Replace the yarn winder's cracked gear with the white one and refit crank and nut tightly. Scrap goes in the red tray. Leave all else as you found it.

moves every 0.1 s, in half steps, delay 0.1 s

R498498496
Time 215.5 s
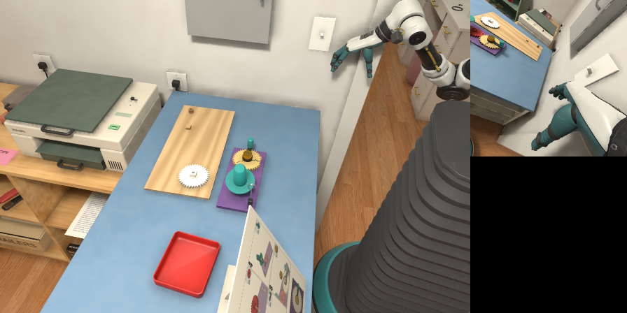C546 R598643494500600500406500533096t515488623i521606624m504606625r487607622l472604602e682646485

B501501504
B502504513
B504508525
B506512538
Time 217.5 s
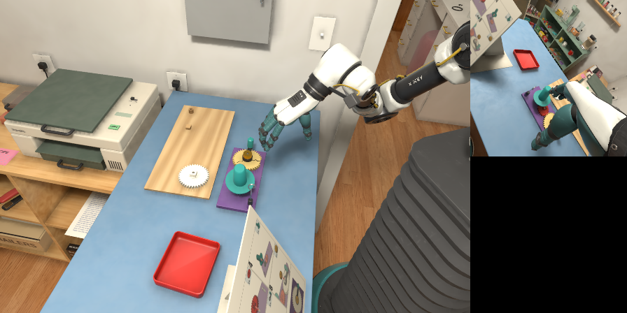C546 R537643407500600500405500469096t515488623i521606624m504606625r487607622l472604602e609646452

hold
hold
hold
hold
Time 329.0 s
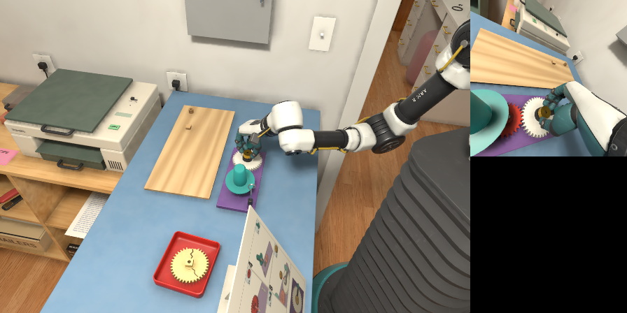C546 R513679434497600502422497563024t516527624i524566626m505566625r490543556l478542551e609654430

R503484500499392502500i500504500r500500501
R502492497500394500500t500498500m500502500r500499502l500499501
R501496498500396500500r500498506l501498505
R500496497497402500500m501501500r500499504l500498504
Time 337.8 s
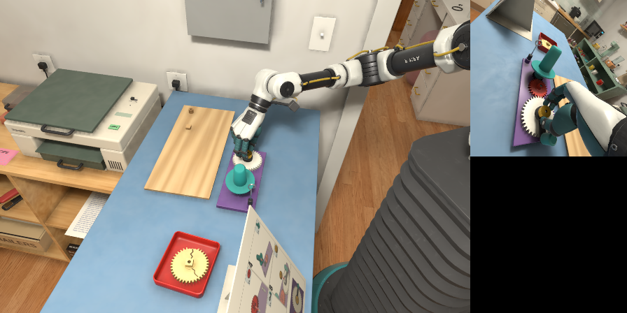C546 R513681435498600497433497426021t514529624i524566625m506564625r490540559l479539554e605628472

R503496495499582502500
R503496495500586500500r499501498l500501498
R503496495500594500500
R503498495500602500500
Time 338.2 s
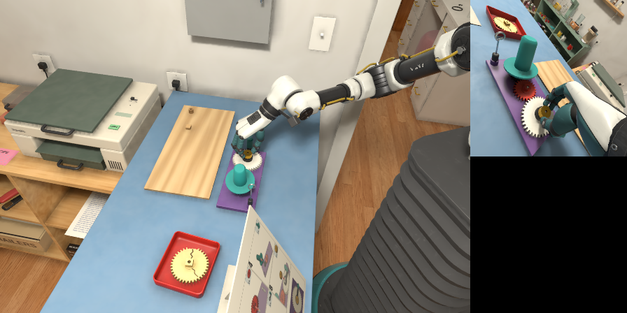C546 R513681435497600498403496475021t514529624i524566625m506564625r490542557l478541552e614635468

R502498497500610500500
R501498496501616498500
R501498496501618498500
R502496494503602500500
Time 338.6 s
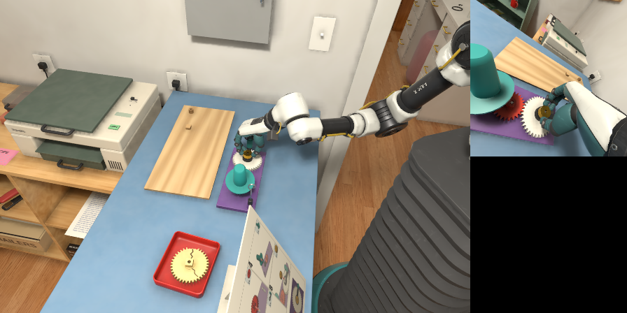C546 R514681434496600500412497548021t515529624i524566625m506563625r490542556l478541551e615651443

R502496494503578500500
R501496496501546498500
R501496496501522498500
hold
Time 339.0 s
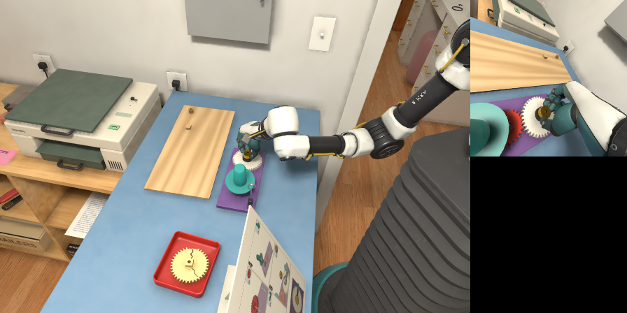C546 R514681434497600502444497582021t514529624i524566625m506563625r490542556l478541551e607655425

hold
R501494498500486500500t503510498r500501500l500501500
R501492498500468500500t501505499i500497499m500497499
R501486498500436500500t500499500i500501500m500501500r500499500l500499500
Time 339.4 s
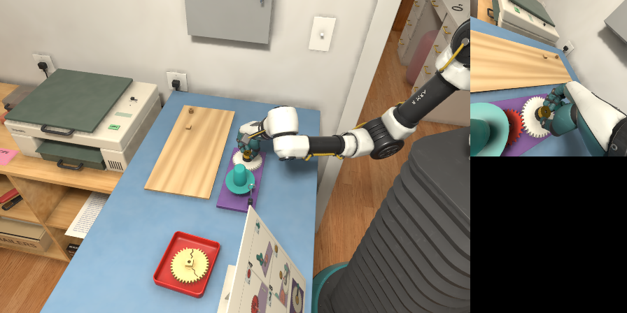C546 R514681434497600502440497580021t515528624i523566625m506563625r490542556l478542551e606655424

R501478498500410500500t499498500i500503500m500503500r500499500l500499500
R500478500502396501500t499496500i500504500m500505500
R503486500500394500500m500506500r500500501l501500501
R503492500500394500500t500497500m500504500r500498503l501500503
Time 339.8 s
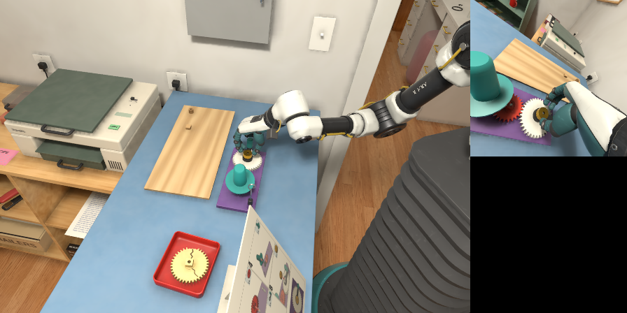C546 R513678434496600502405496531028t514526624i524569625m506567625r490541556l478541551e613651443

R501496498499396502500r500499505l501499503
R500498500497404500500l501498506
R500498500498414499500r500500503l500499504
R497496500500418500500r500501504l500500503
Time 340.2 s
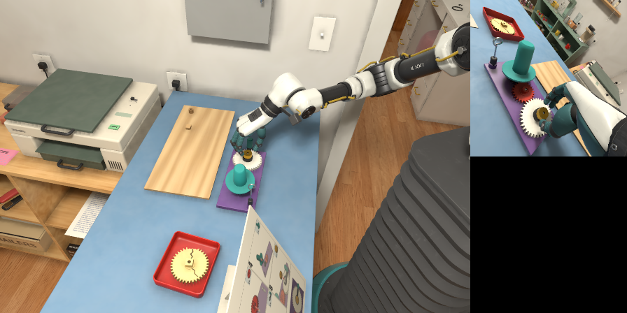C546 R514678434496600499405496469032t514524624i524570626m506570625r490540561l479540555e614634469

R497496500500420500500l500500502
R497496500500418500500r500501503
R499498502498418499500r500500502
R498498499498412499500l501500501
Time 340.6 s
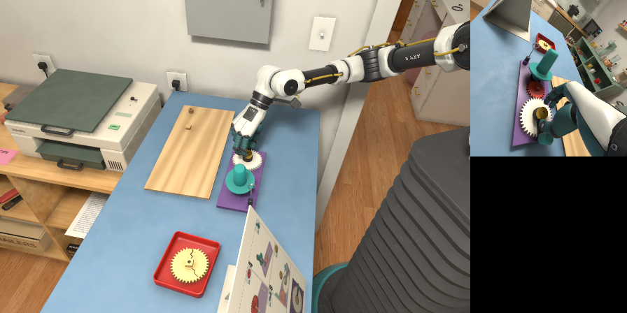C546 R513677435497600498436497423032t514524624i524571626m506570625r490541564l478539559e606625474

R500498497500406500500
R498500496500398500500
R501504496501400498500
R502512494501418498500
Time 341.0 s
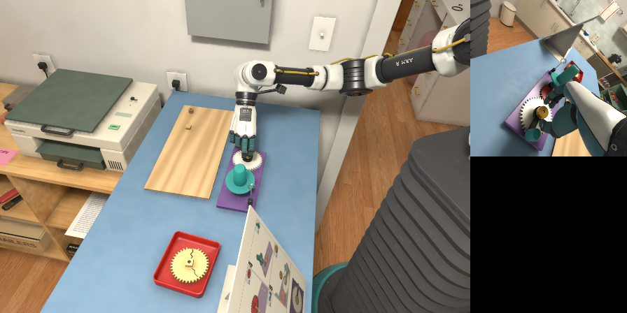C546 R513678435499600496503496400032t514524624i524571626m506570625r490541566l479539560e591629461

R503514495501442498500
R504508498501470498500
hold
R504498501501498498500
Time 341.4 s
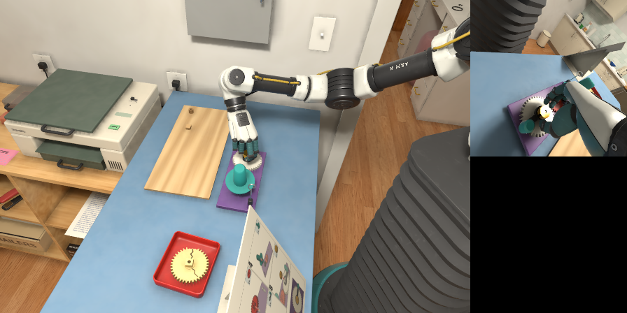C546 R512681434500600496537496407032t514524624i524571626m506570625r490541566l479539560e578630447

hold
hold
R502496497502502501500t501503500i500496500m501496500
R504496498500504500500t501505500i500494500m501495500
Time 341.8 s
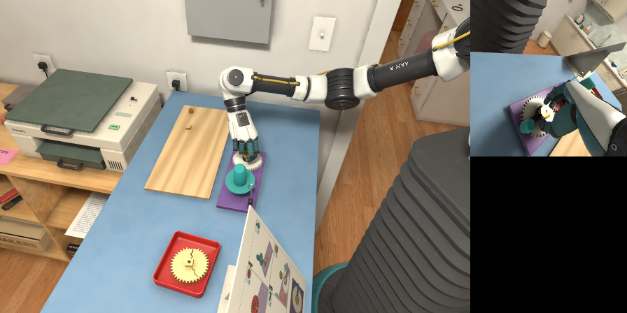C546 R513681434501600496538496407032t514524624i524570626m506570625r490541566l479539560e577629446

R503496500500506500500m500495500
R503496500500508500500t500504500i500494500m500495500
R504496498500512500500t500500499i500498500m500499500
R503496500500516500500t500505499i499496499m500498499l500500499
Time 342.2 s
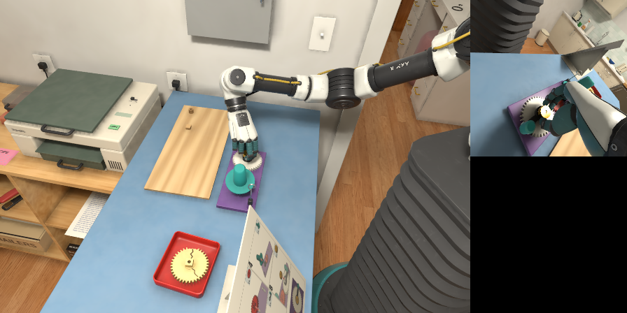C546 R513681434501600496533496406023t515527625i524566626m506565626r490541566l479539560e578630448

R504498501500532500500t501510497i499495498m500496498r500500497l500500497
R503496502500552500500t502513497i499493498m499495498
R503496502502578501500r500500497
R504496501500598500500t503512497i498492498m500494498r500500497l501501498
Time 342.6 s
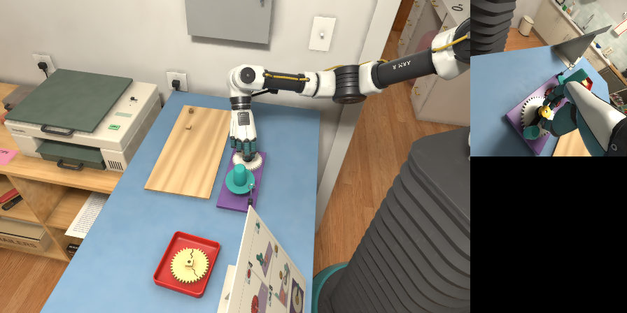C546 R513681434500600496507496400021t514529624i524565626m506564625r490541563l479539557e585631454

R506496499500600500500m500494498l501501498
R506496499499592502500r500500497l501501498
R504498498499584502500r500500497l500500498
R505498496499584502500
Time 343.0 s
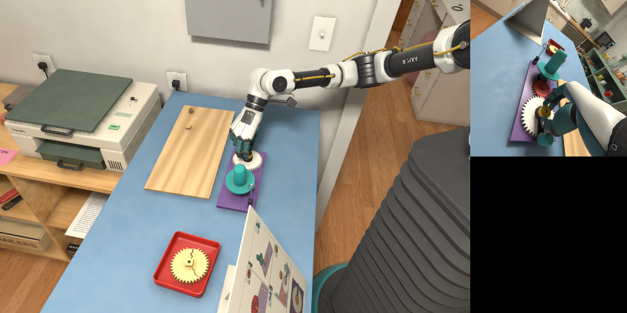C546 R513681435499600498451497413021t514529624i524566626m506564625r490541561l479540555e602628470

R505496496499582502500r500501497l500500498
R503496495499582502500
R503496495500586500500
R503496495500592500500r499501499l500501499
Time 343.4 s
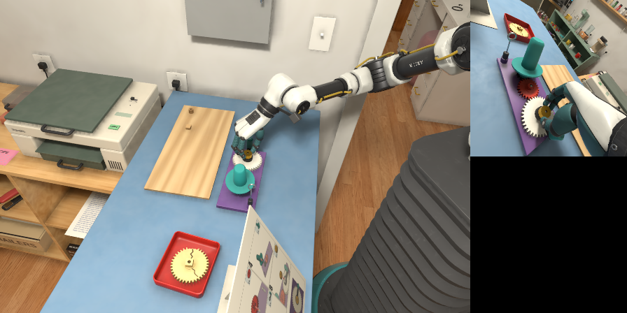C546 R513681435497600498408496460021t514529624i524566626m506564625r490541557l479540552e613632471

R502496497500600500500
R501496496502610501500
R501498496503618500500r500501499l500501499
R502498494501618498500
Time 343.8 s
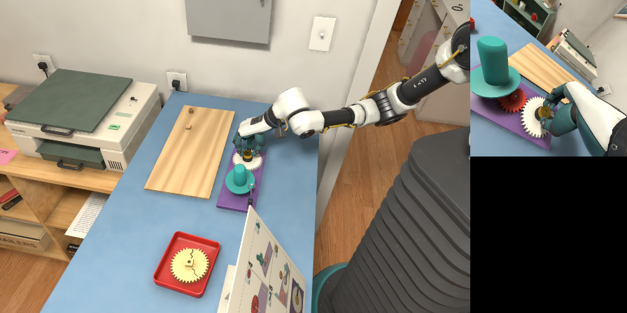C546 R513681435496600499402496519021t515529624i524566626m506564625r490542557l478541552e616648451

R501496496501602498500
R501496496501580498500
R501496496503546500500
R501496496503520500500
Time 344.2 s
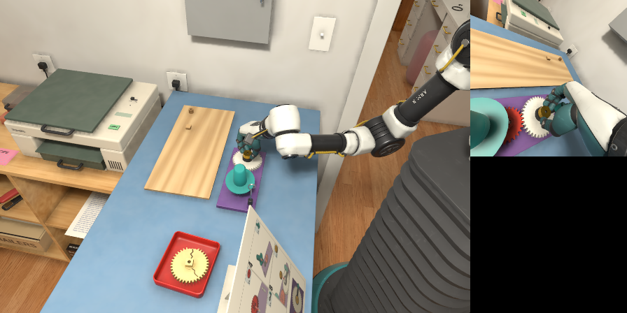C546 R514681434497600502440497580021t514528624i524565626m506564625r490543556l478542551e608655427

hold
hold
R501494498500488500500t502507499i499495499m500496499
R501492498500468500500t500502500i500499500m500499500
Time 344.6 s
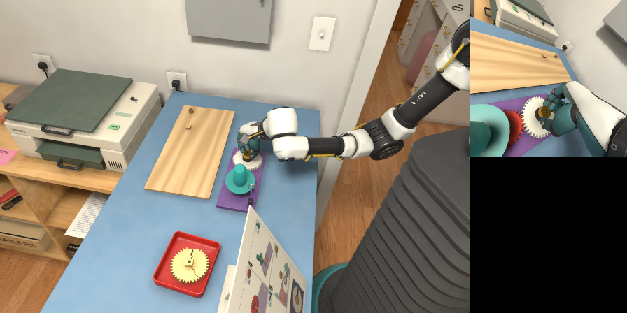C546 R514681434497600503444496583021t514529624i524565626m506564625r490543556l478542551e606655423

R501486498500436500500t500499500i500501500m500502500
R500478500500410500500t500497500i500503500m500504500
R502478501500396500500t500496500i500504500m500504500
R504486501500394500500t500497500i500505500m500504500r500499501l500499501
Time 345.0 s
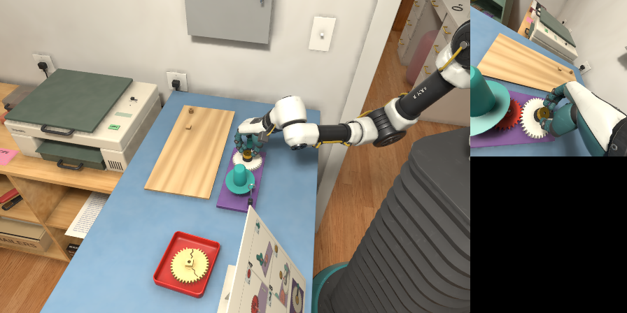C546 R513679434497600502417496555025t514527624i524567626m506566625r490543556l478542551e612653436

R503494500500394500500i500503500r500497503
R501496498499396502500i500501499r500498506l501498505
R500496497497404500500l501499503
R500496500498410499500i500499500r500500503l501499506
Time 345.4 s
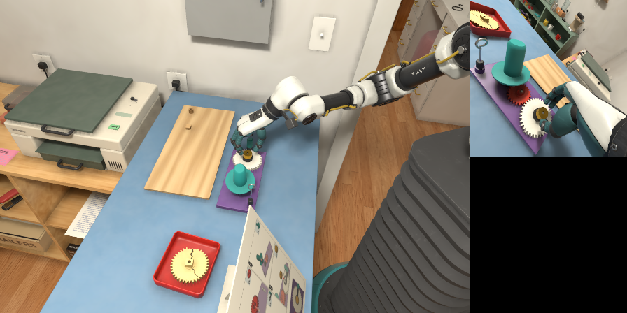C546 R513678434496600500401496486031t514524624i524571626m506570625r490540559l478541553e615639464

R497496500500416500500t501499500r500500502
R497498500500420500500r500500502l500499504
R497498500498420499500r500500502
R500496500498418499500r500500502
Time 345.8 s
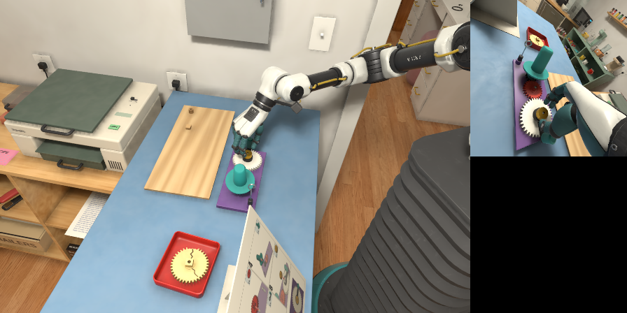C546 R513678435497600498431497428032t515523624i524570626m506570625r490540563l478539559e608626474

R498496499498412499500r500500502
R498498499500406500500r500500502
R498500496500398500500
R501504496500402500500
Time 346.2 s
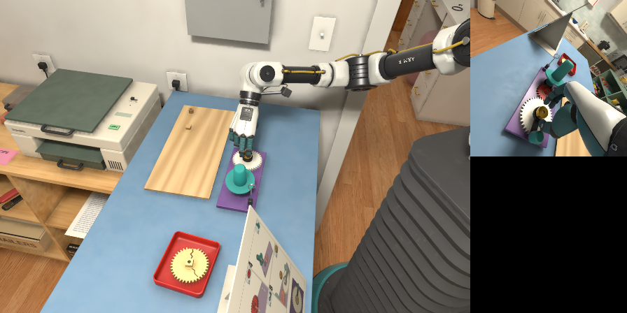C546 R513678435499600497486497401032t515523624i524570626m506570625r490540566l478539559e595628466

R502512494501418498500
R503514495501442498500
R505508496501470498500
hold
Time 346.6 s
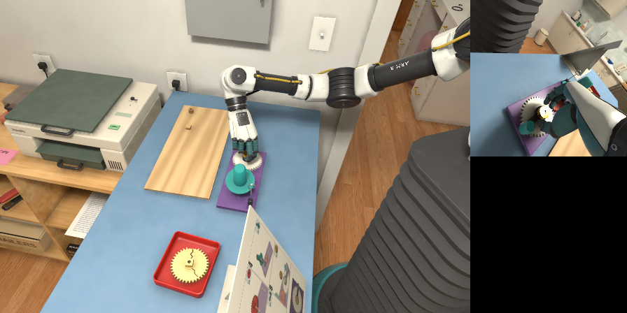C546 R512680434500600495536496407032t515523624i524570626m506570625r490540566l478539559e579630448

R504498501
hold
Rt500503501i500495500m500496500
Rt500510501i500493500m500495500
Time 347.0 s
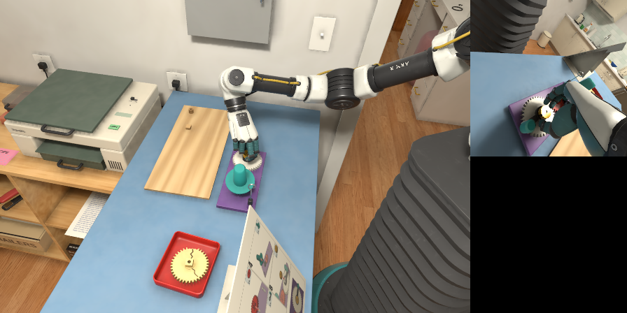C546 R513681434501600496537496407032t515523624i524570626m506570625r490540566l478539559e578630447

R502496497500504500500t500507500i500493500m500495500
R503496500500506500500t500507500i500498500m500495500
R503496500500508500500t500505499i500496499m500499500
R503496500500510500500t501510497i499494498m500498498r500500499l501500499
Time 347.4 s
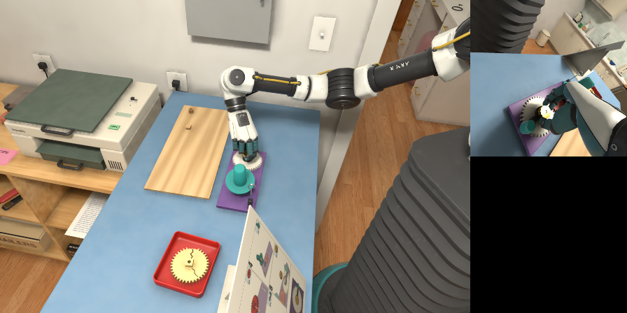C546 R513681434501600496535496406023t515528625i524566626m506565626r490540566l478539559e578630447

R504496498500514500500t501514495i499491497m500495497r500500497l501500497
R503498500500528500500t502516495i498490497m500494497
R503496500500546500500r500500497
R504496501502572501500r500500497l501501497
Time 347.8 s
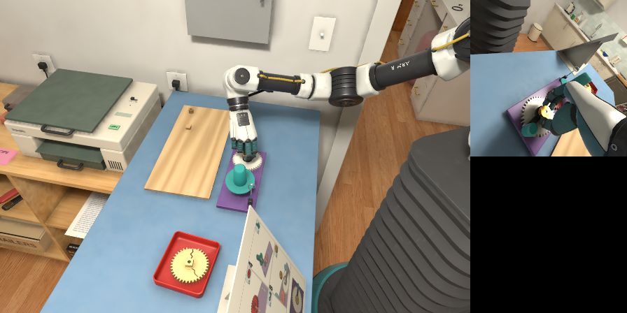C546 R513681434501600496521496402021t514529624i524565626m506564625r490540563l479539557e581630451

R504496501502596501500t503515496
R504496501500600500500r500500497
R504496501497594500500r500501497l500500498
R504496498499586502500
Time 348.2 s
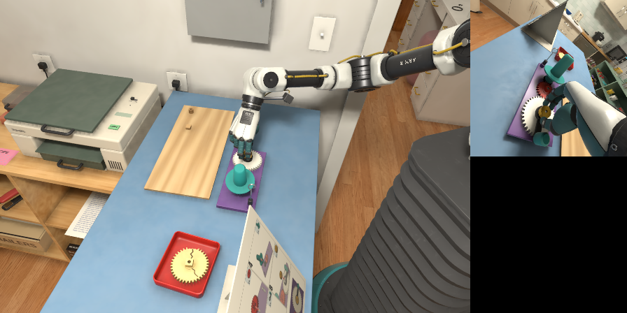C546 R513681435499600497460497408021t514529624i524565626m506565625r490540560l479540554e598629466

R504496498499582502500
R502496497499582502500t504515496r500501498l500501498
R502496497499582502500
R502496497502586501500
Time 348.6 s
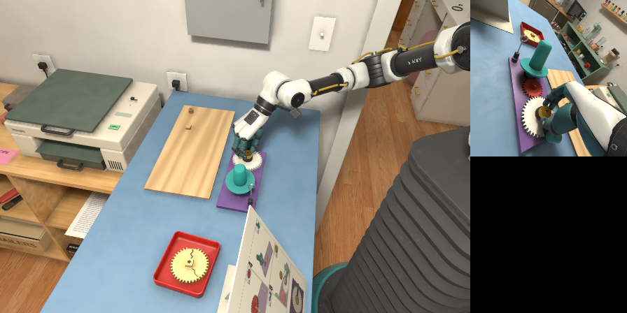C546 R513681435497600497417496445021t514529624i524565626m506565625r490541558l479540552e610629472

R502496497502590501500r499501499l500501499
R502496497500600500500
R501496496500610500500
R501496496501616498500
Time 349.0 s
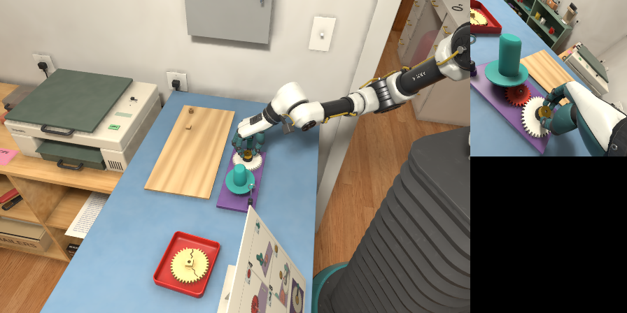C546 R513681434496600499400496506021t515529624i524565626m506565625r490542556l478542551e616642460

R501496496504620498500
R501496496504606498500
R501496496503582500500
R500496497501554498500
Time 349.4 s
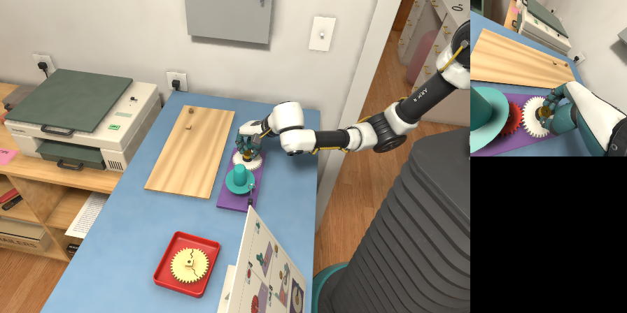C546 R514681434497600502431497573021t515529625i524565626m506564625r490542556l478542551e610654431

R501496498
R501496498501508498500
hold
hold
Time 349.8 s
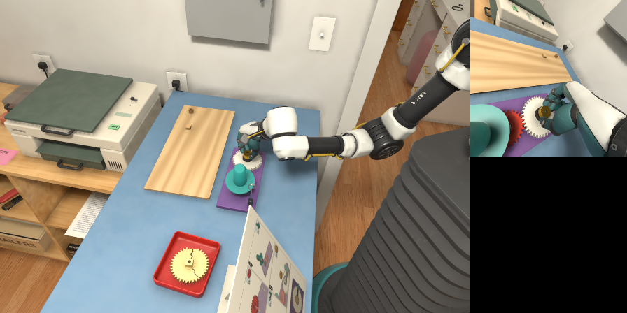C546 R514681434498600502444497583021t515529625i524565626m506564625r490542556l478542551e606654424

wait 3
R500498497
hold
hold
R498494499500486500500t503511497i499493498m500496499r500501500
R500492500500468500500t501504499i500498499m500499499
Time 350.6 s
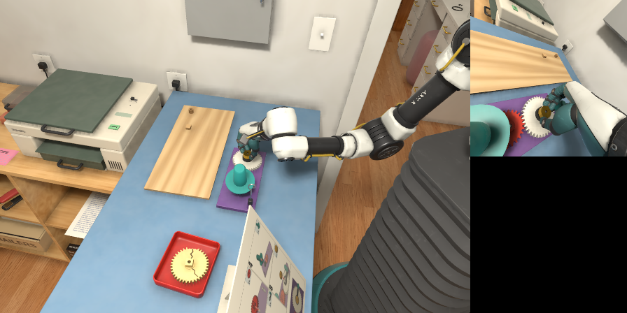C546 R513681434498600502444497583021t515529625i524565626m506564625r490542556l478542551e605654423

R500486500502438501500t500499500i500501500m500501500r500499500
R500478500500414503500t499497500i500503500m500504500r500499500
R502478501499400502500t499496500i500505500m500505500
R503486500500396500500t500496500i500505500r500500503l500499504
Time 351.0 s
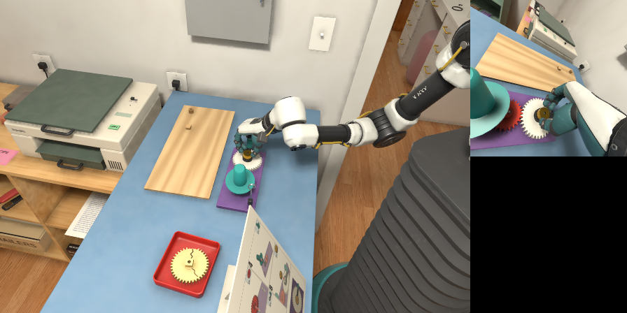C546 R513678434496600502413496549026t515526625i524567626m506567625r490542556l478542551e611654435

R503492500500394500500r500499504l500499503
R501496498500396500500t500499500i500501500m500501501r500499508l501498506
R500496497497404500500l500500503
R500496497497410500500l500500503
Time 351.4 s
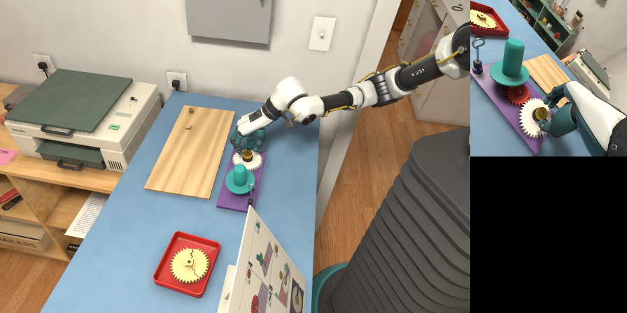C546 R513678435496600500402497479033t515523625i524571626m506570625r490540562l478540556e615639463

R498496499499414502500r500500502l500500502
R499496502500420500500
R499496502500420500500r500500501
R498498499500416500500l500500501
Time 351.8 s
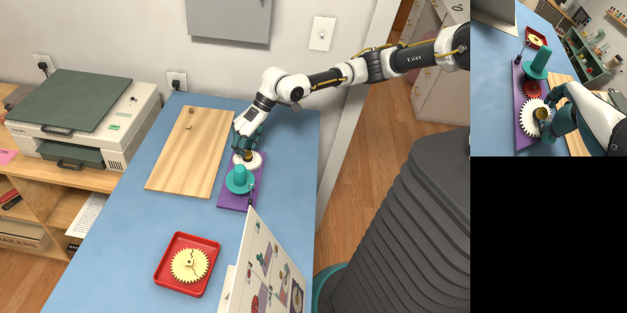C546 R513678435497600498425497434033t515523625i524571626m506570625r490540565l478540558e608626474

R500502497498412499500
R499508494498418499500
R499514494498430499500l501499501
R501512496500454500500
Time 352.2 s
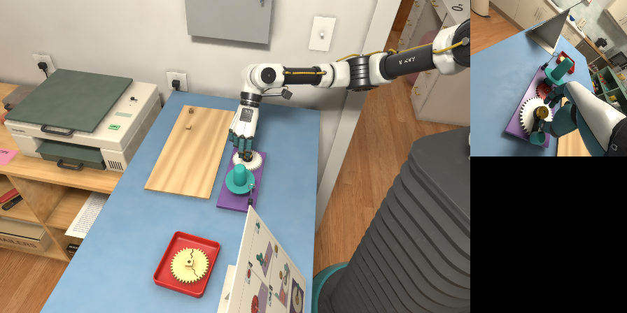C546 R513679435499600496479496402033t515523625i524571626m506570625r490540566l478540559e596628466

R502504497500478500500
R503498500i500499500
R504498501
hold
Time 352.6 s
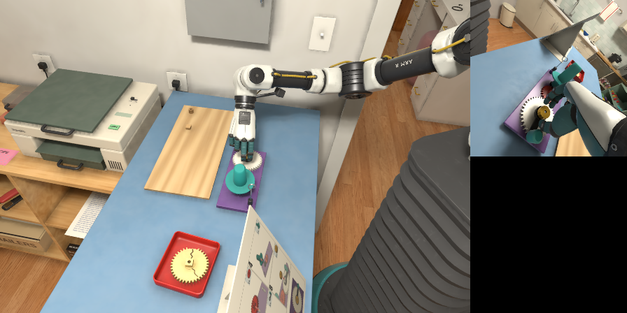C546 R512681434499600496494496400033t515523625i524571626m506570625r490540566l479539560e590630460

hold
Rt500503500i500498500m500498500
Rt500507500i500494500m500495500
R501496498500504500500i500494500m500495500
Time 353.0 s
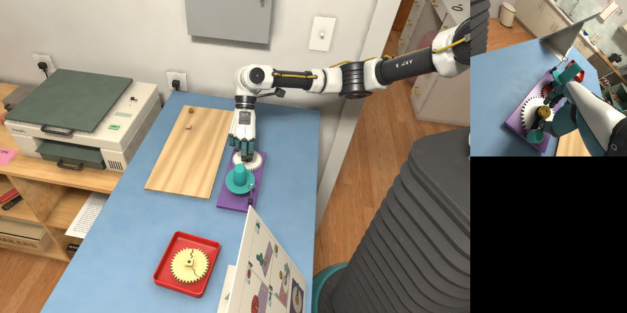C546 R513681434499600496494496400030t515524625i524569626m506569626r490540566l479539560e590630460

R501496498500506500500t500506500i500494500m500495500
R504496498500508500500t500501500i500499500m500495500
R504496498500510500500t501506498i499496499m500498499
R503498500500516500500t502511497i499493498m500497498r500500498l500500498
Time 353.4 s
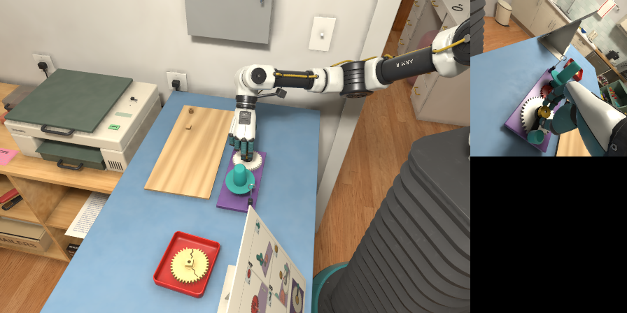C546 R513681434499600496490496401023t514527625i524566626m506564626r490540566l479539560e591630461

R503498500502532501500t502514496i499493498m500497498r500500497l501500497
R503496500502550501500m500496498
R503498500500566500500i498493498r500500497l501501497
R503498500500576500500t503513497i498492498m500495498r500500497
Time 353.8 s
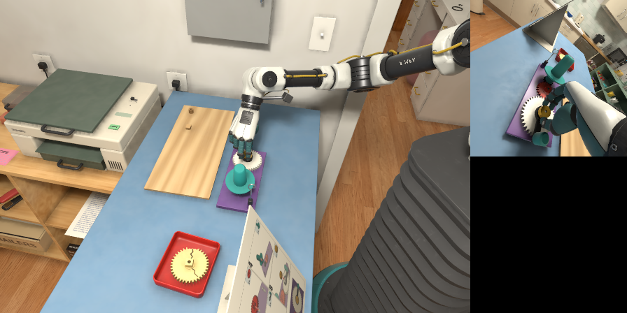C546 R513681435499600497464497407021t514529624i525565626m506564625r490540563l479539557e597629466

R504496498500582500500l500500498
R502496497500582500500r500500497l500500498
R502496497499582502500i499491497l500500498
R502498497499586502500
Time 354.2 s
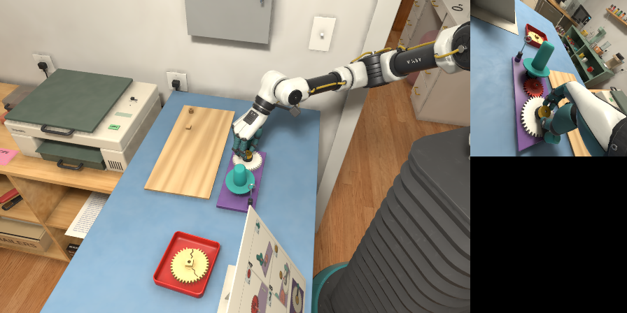C546 R513681435497600498420497440021t514529625i524566626m506564625r490540560l479540554e609629472

R502498494500590500500t503513496r500501498l500501498
R502498494500596500500
R501496496500602500500
R501496496501602498500t505513496i498492498r500501498l500501499
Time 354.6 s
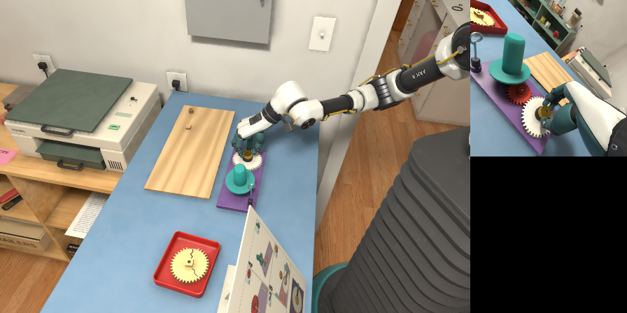C546 R513681435496600499400496499021t513529624i525565625m506564625r490541558l479541552e616641461

R499496494501586498500
R499496494501562498500
R501496496501534498500r499502499
hold
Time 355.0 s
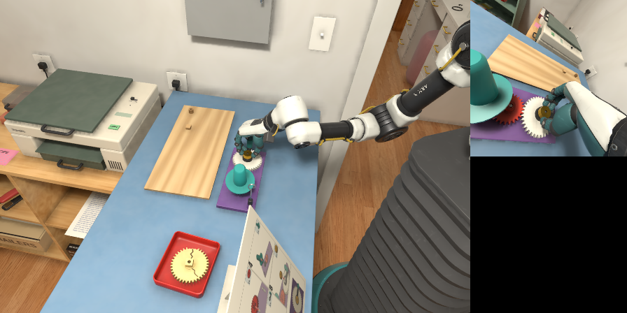C546 R514681434496600501413496549021t514529624i524565626m506564625r490542556l478541551e614653440

hold
R500494497500486500500t504512497m500496499
R500492497500468500500t502506499i499497499m500498499
R498486499500440500500t500499500i500501500m500501500
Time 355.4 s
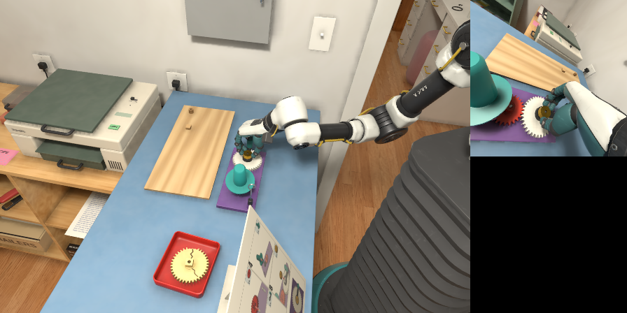C546 R514681435496600501411496546021t515528624i524565626m506564625r490543556l478542551e613653438

R498478499500416500500t499498500i500503500m500503500
R501478498502402501500t499496500i500505500m500505500
R503486500500400500500i500505500r500499500
R501494498500406500500t500497500m500504500r500498504l500499501
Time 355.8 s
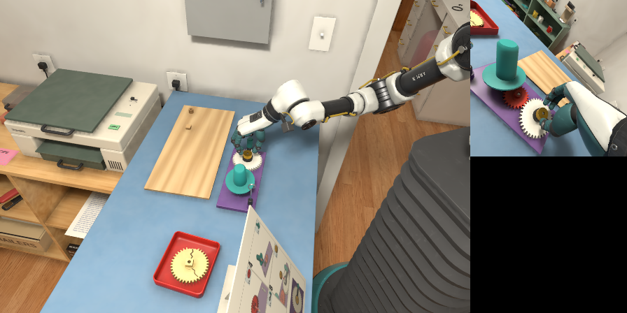C546 R513678434496600500400496499026t515526624i524568626m506566625r490543556l478542551e615643459

R500496500500412500500i500501500l501498505
R498498499498416499500r500498507l500499504
R499498502498418499500l500499503
R497498500500418500500r500500504l500500502
